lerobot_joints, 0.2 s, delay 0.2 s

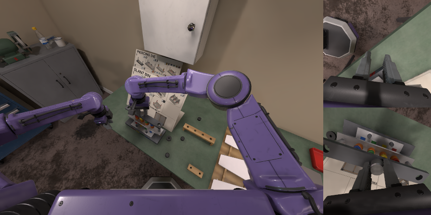R joints 112 -10 60 70 -32 -82 93, 484 110 160, -1 0 -100, 4 100 0, 30. L joints 112 69 54 115 -65 -86 -14, 446 312 101, 0 0 -100, 99 13 0, 29. Torso joints 787. Base. Head 0 52. Camera 127 1 676, 62 0 -79, 0 -100 0
{"right_j1.pos": 111.8, "right_j2.pos": -9.5, "right_j3.pos": 60.1, "right_j4.pos": 69.6, "right_j5.pos": -31.9, "right_j6.pos": -82.3, "right_j7.pos": 92.8, "right_grip.pos": 31, "left_j1.pos": 111.7, "left_j2.pos": 69.4, "left_j3.pos": 53.6, "left_j4.pos": 115.2, "left_j5.pos": -65.3, "left_j6.pos": -85.7, "left_j7.pos": -14.3, "left_grip.pos": 31, "t1.pos": 786.6, "forward.pos": 0.0, "left.pos": 0.0, "turn_left.pos": 0.0, "pan.pos": 0.1, "tilt.pos": 51.9}

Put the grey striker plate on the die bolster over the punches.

{"right_j1.pos": 110.1, "right_j2.pos": -10.3, "right_j3.pos": 58.4, "right_j4.pos": 69.5, "right_j5.pos": -33.5, "right_j6.pos": -79.6, "right_j7.pos": 92.1, "right_grip.pos": 0, "left_j1.pos": 111.7, "left_j2.pos": 69.6, "left_j3.pos": 53.5, "left_j4.pos": 115.4, "left_j5.pos": -65.4, "left_j6.pos": -85.7, "left_j7.pos": -14.3, "left_grip.pos": 31, "t1.pos": 786.9, "forward.pos": 0.0, "left.pos": 0.0, "turn_left.pos": 0.0, "pan.pos": 0.1, "tilt.pos": 51.9}
